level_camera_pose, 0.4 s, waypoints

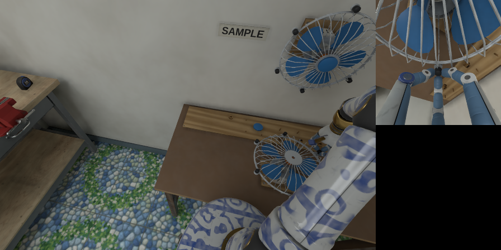R 559 627 368, 19 98 1, 25 -6 97, 10, tips 0 -16 147, 13 8 147, -7 4 145. Base. Camera 1548, 0 78 62, 100 0 0
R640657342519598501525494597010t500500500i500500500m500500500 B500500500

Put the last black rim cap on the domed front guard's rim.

R640659342519598501525494597000t500503499i496495498
